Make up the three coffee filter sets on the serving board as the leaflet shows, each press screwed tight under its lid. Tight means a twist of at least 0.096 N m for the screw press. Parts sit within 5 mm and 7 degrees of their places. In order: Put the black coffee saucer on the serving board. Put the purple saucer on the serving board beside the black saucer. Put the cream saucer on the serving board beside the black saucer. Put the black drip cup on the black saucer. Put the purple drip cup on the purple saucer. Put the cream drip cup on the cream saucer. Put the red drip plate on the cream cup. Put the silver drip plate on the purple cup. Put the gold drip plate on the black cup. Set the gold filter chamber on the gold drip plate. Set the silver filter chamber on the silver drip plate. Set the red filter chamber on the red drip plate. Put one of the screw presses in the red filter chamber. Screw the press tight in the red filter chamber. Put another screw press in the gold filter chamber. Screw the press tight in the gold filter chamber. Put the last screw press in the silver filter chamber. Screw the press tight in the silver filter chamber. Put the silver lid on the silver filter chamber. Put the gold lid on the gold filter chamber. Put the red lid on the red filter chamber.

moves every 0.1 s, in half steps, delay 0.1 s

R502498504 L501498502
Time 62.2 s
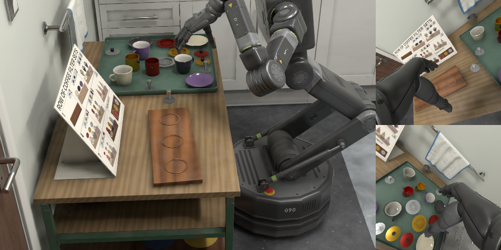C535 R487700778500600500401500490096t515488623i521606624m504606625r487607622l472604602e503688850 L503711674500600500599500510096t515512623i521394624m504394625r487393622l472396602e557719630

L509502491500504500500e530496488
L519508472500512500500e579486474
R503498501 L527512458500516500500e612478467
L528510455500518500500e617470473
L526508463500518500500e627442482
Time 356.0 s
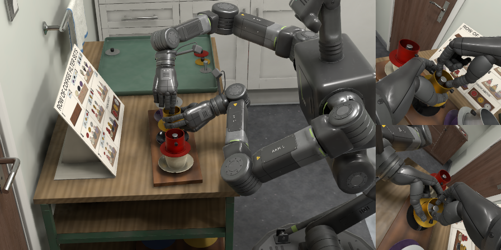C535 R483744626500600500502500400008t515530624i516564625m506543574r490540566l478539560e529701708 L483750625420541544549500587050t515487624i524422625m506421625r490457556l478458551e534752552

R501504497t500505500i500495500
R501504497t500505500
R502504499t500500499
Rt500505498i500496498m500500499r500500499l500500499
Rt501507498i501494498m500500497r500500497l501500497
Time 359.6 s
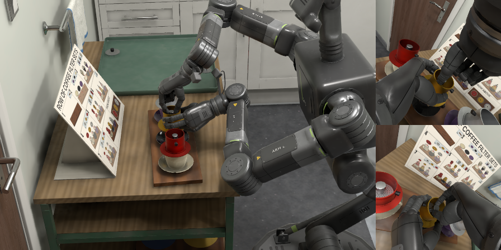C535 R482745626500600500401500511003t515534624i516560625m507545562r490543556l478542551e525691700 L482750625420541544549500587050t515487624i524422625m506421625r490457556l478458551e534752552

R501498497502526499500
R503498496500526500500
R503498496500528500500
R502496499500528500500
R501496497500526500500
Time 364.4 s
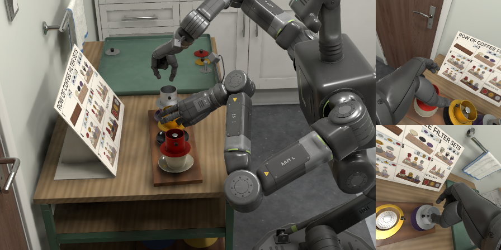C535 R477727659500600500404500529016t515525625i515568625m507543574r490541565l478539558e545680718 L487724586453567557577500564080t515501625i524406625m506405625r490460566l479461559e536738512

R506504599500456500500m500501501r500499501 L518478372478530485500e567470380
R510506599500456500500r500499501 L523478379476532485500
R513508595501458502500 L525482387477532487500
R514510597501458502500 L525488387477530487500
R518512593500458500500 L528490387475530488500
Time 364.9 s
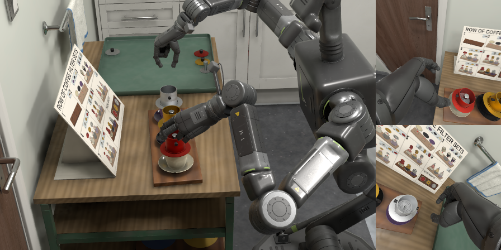C535 R478729681500600500400500498016t515525625i515568625m507544574r490540566l479539559e564694733 L492721560474581553590500544080t515501625i524406625m506405625r490460566l479461559e553731487

R524516587500458500500 L532490387475530491500
R529516587500458500500 L539490391475530491500
R531512588501456502500 L545490394474530494500
R533512591500456500500 L552490397474532494500
R535516590502456499500 L559492398473532496500
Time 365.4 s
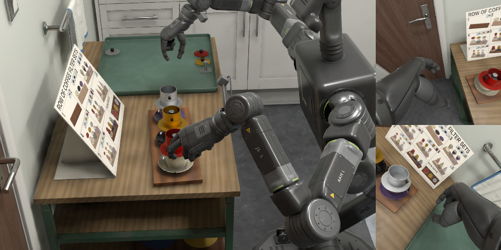C535 R484733702500600500407500463016t515525625i515568625m507544574r490540566l479539560e578704739 L501719534492592539598500520080t515501625i524406625m506405625r490460566l479461559e573724473

R537520587502458499500 L566494399473530496500
R538522584501458502500 L571494400474530498500
R538522579501460502500 L570492410475528500500
R536520571500464500500 L565490422475528500500
R538524570502464499500 L563492427476526502500e654360508
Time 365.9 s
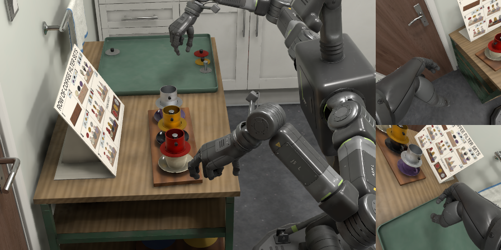C535 R492738722499600500424499434016t515525625i515568625m507544574r490540566l479539560e584708740 L517718510500598520600501496080t515501625i524406625m506405625r490460566l479461559e603709465

R542528573502462499500 L567494426477526503500
R547536579502458499500 L568498425480524504500
R550538580500456500500 L562504433481522503500
R550542575500456500500 L542506452488516502500
R547544570502458499500 L520504473
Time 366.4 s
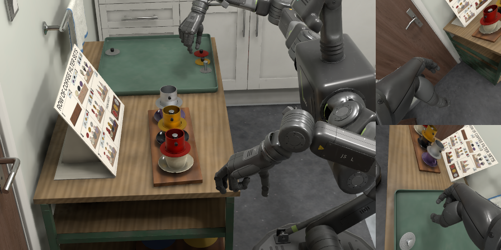C535 R505747742499600499453499412016t515525625i515568625m507544574r490540566l479539560e584709740 L533718493500600501597500475080t515501625i524406625m506405625r490460566l479461559e630689472

R544546560502460499500
R537548553502462499500
R528548539502468499500
R517544527502474499500
R510534515502482499500e478492496
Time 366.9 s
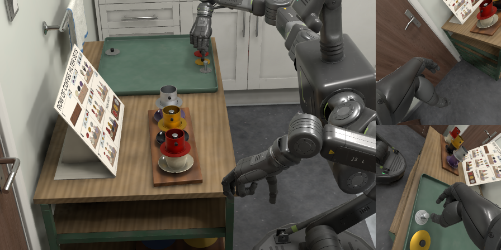C535 R513759754500600500480500402016t515525625i515568625m507544574r490540566l479539560e578707739 L533718492500600501597500474080t515501625i524406625m506405625r490460566l479461559e631689472

R504516507e487492498
R501504502
hold
hold
hold
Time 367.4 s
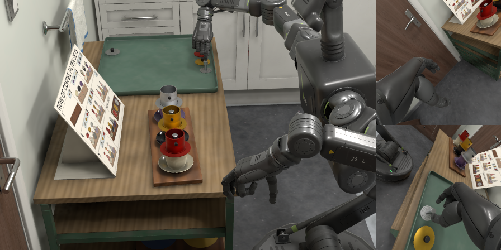C535 R513761755500600500483500401016t515525625i515568625m507544574r490540566l479539560e576706738 L533718492500600501597500474080t515501625i524406625m506405625r490460566l479461559e631688472

hold
R499498498 L499500498
hold
L497502499
hold
R499498498
hold
R497500499
R496510502
R493520504
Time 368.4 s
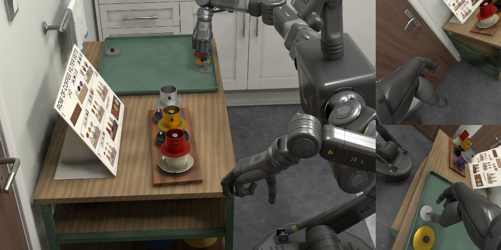C535 R513762755500600500484500401016t515525625i515568625m507544574r490540566l479539560e576706738 L533718492500600501597500474080t515501625i524406625m506405625r490460566l479461559e630688472

R495522503
R497518499
R499512498
R501508497t500504500i499498500
R501504497t501506500i500495500
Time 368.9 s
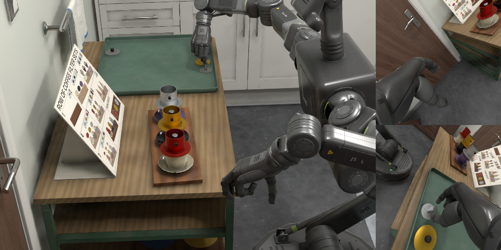C535 R512766756500600500483500401016t515526625i515568625m507544574r490540566l479539560e574707738 L533719492500600501597500474080t515501625i524406625m506405625r490460566l479461559e630688472

Rt501506500
Rt500506500i500495500
Rt500505500i500495500
Rt499505500i500495500
Rt500503499i500497499
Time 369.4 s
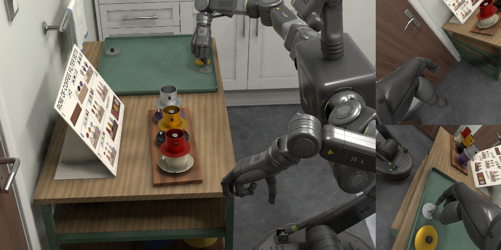C535 R513767755500600500483500401006t515533625i515562626m507544574r490540566l479539560e574707738 L533718492500600501597500474080t515501625i524406625m506405625r490460566l479461559e630688472

Rt501510497i502491497m500500498r500500498l500500499
Rt502516494i503485494m500500497r500500497l500500497
Rt502518493i503483494l501500497
R497488499500498500500t502518494m500500497r500500497
R495468498i502483494m500500497r500500497l501501498
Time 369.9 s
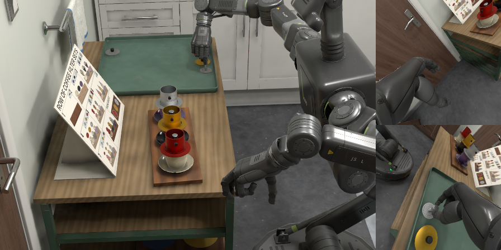C535 R512767755500600500484500401003t515534624i516561625m507544572r490540563l479539557e574707738 L533719492500600501597500474080t515501625i524406625m506405625r490460566l479461559e630688472

R489446483500490500500m500500497l500500498
R486434462500478500500m500500497r500500497l500500498
R484432436500468500500m500500497l500500498
R480438420500462500500m500500497r500501497l500501498
R478444412500460500500
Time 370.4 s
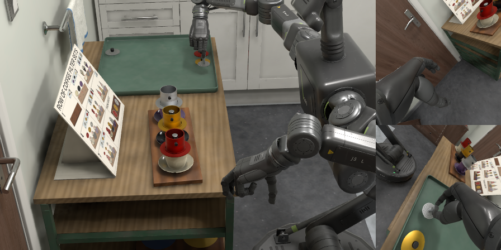C535 R509752745499600500502500400004t515534624i515561625m507544567r490540559l479540553e573705737 L533718492500600501597500474080t515501625i524406625m506405625r490460566l479461559e630688472

R477450410500460500500m500500497r500501498l500501498
R477454410499462498500
R479460411499464498500e469480489
R483464418499466498500m500501498r500501499l500501499e469478489
R486470428500470500500e472480490
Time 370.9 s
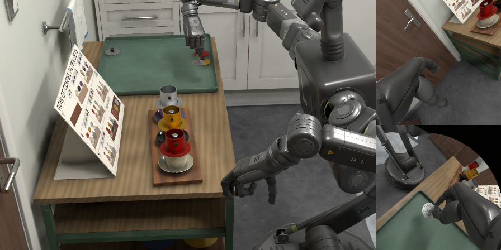C535 R504743726500600501531501405004t515534624i515561625m507544564r490541557l478541552e566700735 L533718492500600501597500474080t515501625i524406625m506405625r490460566l479461559e631688472

R490478448500478500500e477488492
R494488472r499501499e488494495
R498496492
hold
hold
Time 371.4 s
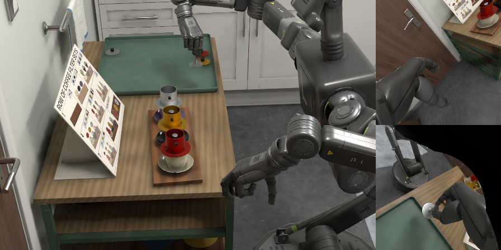C535 R503739718500600501542501409004t515534624i515561625m507545562r490543556l478542551e564699734 L533719492500600501597500474080t515501625i524406625m506405625r490460566l479461559e630688472

hold
hold
B499498502
B497491508
B494480518
B491469528
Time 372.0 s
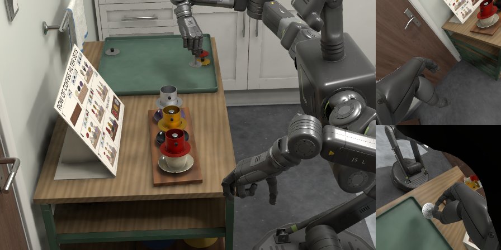C535 R501739718500600501544501410004t515534624i515561625m507545562r489543556l478542551e561699736 L536719492500600501597500476080t515501625i524406625m506405625r490460566l479461559e634688476

B488459536
B485451543
B483443550
B482438555
B482435558
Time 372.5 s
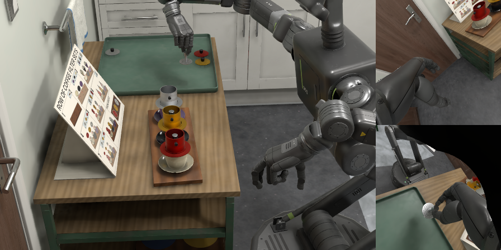C535 R490739725499600501556501417004t515534624i515561625m507545562r489543556l478542551e545699753 L557719507500600501600500490080t515501625i524406625m506405625r490460566l479461559e659688508

B482432560
B482431561
B482434559
B482437556
B483442551
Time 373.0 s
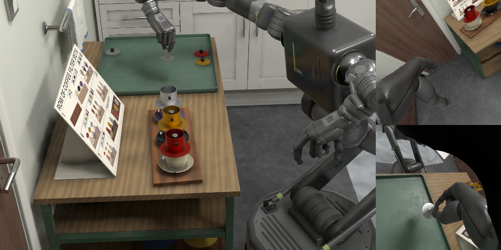C535 R470740733499600500574501433004t515534624i515561625m507545562r489543556l478542551e520699771 L585718536500600500599500513080t515501625i524406625m506405625r490460566l479461559e683688555

B485450545
B488458538
B491468529
L501502493 B493478520
B496489510
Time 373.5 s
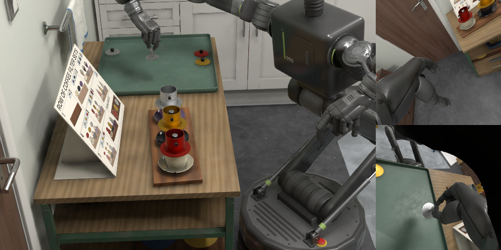C535 R459740734499600500581500442004t515534624i515561625m507545562r489543556l478542551e503699778 L597718553500600500597500525080t515501625i524406625m506405625r490460566l479461559e692688584

L502502495500500500500
hold
L499500498
hold
hold
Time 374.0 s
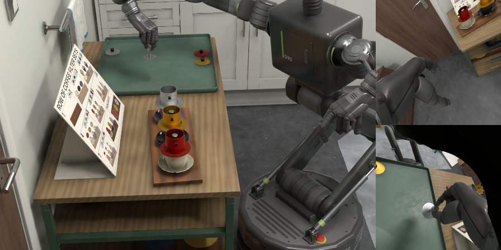C535 R458739734499600500582501443004t515534624i515561625m507545562r489543556l478542551e503699779 L598719554500600500597500526080t515501625i524406625m506405625r490460566l479461559e692688586

L501498502
hold
hold
hold
R521488484500490500500 L477498517505496502500
R541476467500480500500 L452496537514490504500
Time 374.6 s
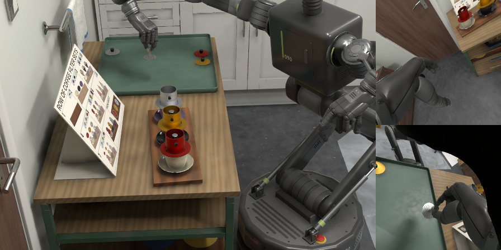C535 R458740734499600500582501443004t515534624i515561625m507545562r489543556l478542551e503699779 L598718554500600500597500526080t515501625i524406625m506405625r490460566l479461559e692688585

R559466445500470500500 L427498562519486506500
R563464432500466500500 L418500571523484508500
R561466424500464500500 L415502575523484508500
R551472422500464500500 L419504569523484508500
R544474417499464498500e472470452 L420504566522484511500e375634415
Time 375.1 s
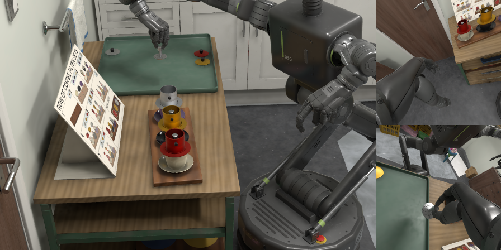C535 R473732718498600500595502468004t515534624i515561625m507545562r489543556l478542551e500696775 L578718571493598517592500538080t515501625i524406625m506405625r490460566l479461559e677702569

R538472409499462498500e468464436 L416506568523482513500e367614435
R533470401499460498500e464460420 L412504577523482513500e371578454
R530476395499460498500e461466405 L410506587525482512500e370560465
R521480391500460500500e463470393 L410504587524480515500
R515482385500460500500e469470378 L410506589524480515500
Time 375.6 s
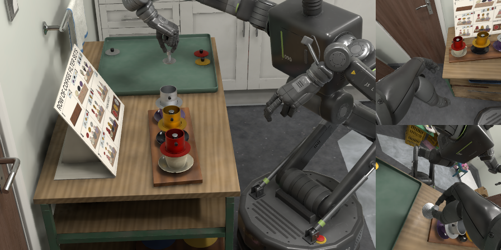C535 R480726697500600500600500497004t515534624i515561625m507545562r489543556l478542551e492688755 L559720588481593532586500550080t515501625i524406625m506405625r490460566l479461559e646722558

R510486383500460500500 L410508589522482515500
R503490383500460500500e484476361 L406510591522482515500
R496494391498460501500e498470365 L404508588521480518500
R495502405498464501500e512460375 L410506587521480518500
R492510427498470501500e519464397 L417504586521482518500
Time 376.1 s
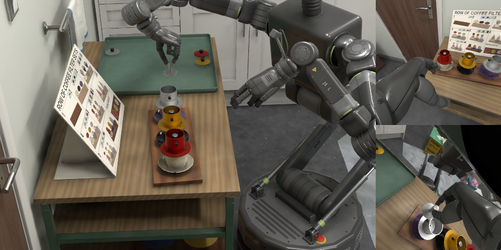C535 R480725669500600500595500530004t515534624i515561625m507545562r489543556l478542551e489681724 L535722609464582544577500564080t515501625i524406625m506405625r490460566l479461559e615730560

R490522448498476501500e517480423 L419504586522482520500
R491522471498484501500 L416510588520480521500
L412518590518480520500
R500502500 L411524591518480520500
L411526589517480523500e416546577
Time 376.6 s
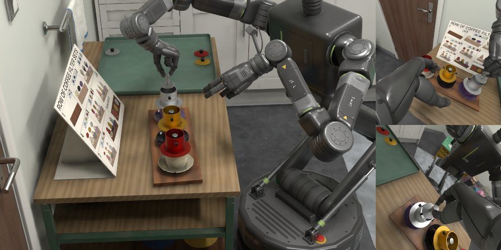C535 R478729660500600500590500544004t515534624i515561625m507545562r489543556l478542551e491679713 L512725632443566549565500576080t515501625i524406625m506405625r490460566l479461559e590739574

L414528585517480523500e429546579
L415532582517480523500e438544583
L422538574514482522500e455546581
L431546566513484520500e470546575
L448552551509486518500e487546561
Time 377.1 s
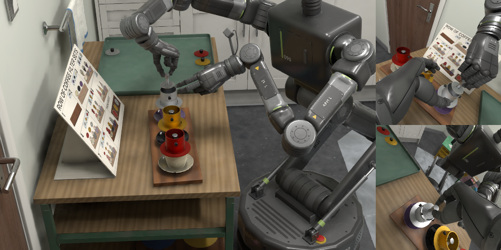C535 R478729660500600499590501544004t515534624i515561625m507545562r489543556l478542551e491679714 L491732651426548547553500585080t515501625i524406625m506405625r490460566l479461559e577750593

L466554530508488514500e502542542
L483544511506492511500
R504498498
hold
hold
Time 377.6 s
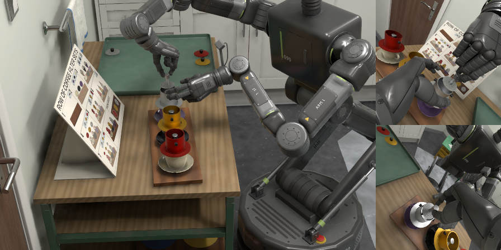C535 R478729660500600499590501544004t515534624i515561625m507545562r489543556l478542551e491679713 L486740655420540544548500588080t515501625i524406625m506405625r490460566l479461559e577756599

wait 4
R505498502
hold
hold
hold
L498502501
L493510504
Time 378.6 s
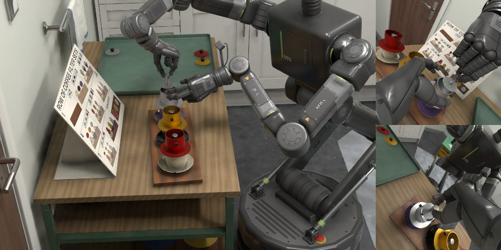C535 R479729660500600499590501544004t515534624i515561625m507545562r489543556l478542551e491679714 L486740655420541544548500588080t515501625i524406625m506405625r490460566l479461559e577756599

L486520508
L481528510
L482528512
L485526510
L490518507e497500506
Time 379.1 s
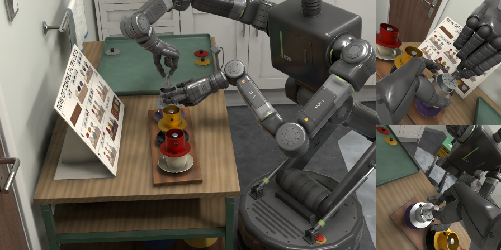C535 R479729660500600499590501544004t515534624i515561625m507545562r489543556l478542551e491679714 L482746657420541544548500588080t515501625i524406625m506405625r490460566l479461559e577758602

L492514506
L495506503
hold
hold
L504498498t500499500i500502500m500503500
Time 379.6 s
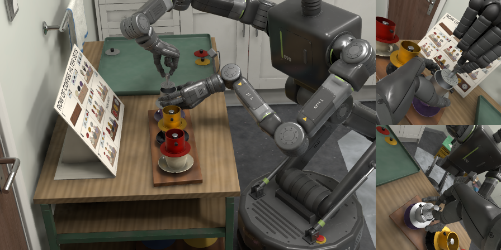C535 R479729660500600499590501544004t515534624i515561625m507545562r489543556l478542551e491679714 L480749658420540544548500587078t515500625i524407625m506407625r490460566l479461559e577758603

Lt500493500i500508500m500508500
Lt500490500i500512500m500512500
Lt500490500i500510500m500510500
Lt500497500i500504500m500505500
Lt500498500i500502500m500502500
Lt500498500
hold
Li500502500m500502500
Lt500489499i500507500m500506499r500500498l500500499
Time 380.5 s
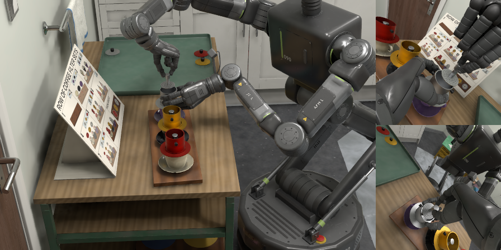C535 R479729660500600499590501544004t515534624i515561625m507545562r489543556l478542551e491679714 L480749658420541544548500588054t515489625i524419626m506419625r490460566l479461559e577758602

Lt501480498i499511499m500512498r500500497l500500497
Lt501480497l501500497
Lt501485498m500509498r500500497
Lt501489499i500507499m500507499r500500497l501499497
Lt500493499i500505499m500505499
Lt500494500i500503500m500504500r500500497
Lt500495500i500502500m500503500r500499498l500499498
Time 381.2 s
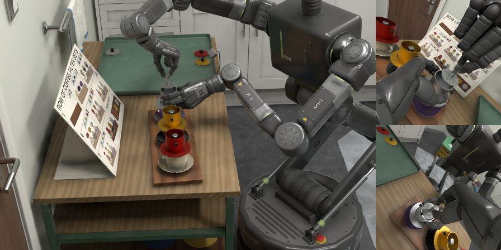C535 R479729660500600499590501544004t515534624i515561625m507545562r489543556l478542551e491679714 L480749658420541544548500588053t515489624i524421625m506421625r490460561l479460554e577758602

Lt500496500m500502500l499499499
Lt501497500i500502500r500499500l500500501
Lr500500502l500501502
L503496501t501497500r500500503l500501503
Lt500498500i500501500
Lr500500502l500500502
Lm500501500r500500502
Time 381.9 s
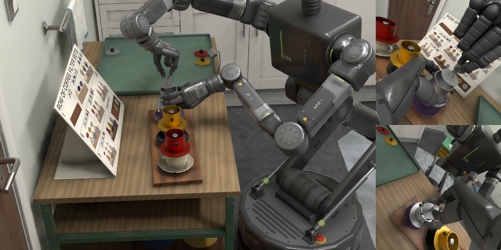C535 R479729660500600499590501544004t515534624i515561625m507545562r489543556l478542551e491679714 L480749658420541544548500588054t515490625i524420626m506421626r490459562l478460556e577758603

Ll501500502
hold
R505500497501500502500
R510504497500500504500 Lr500500501
R512508496499500507500
R510506497
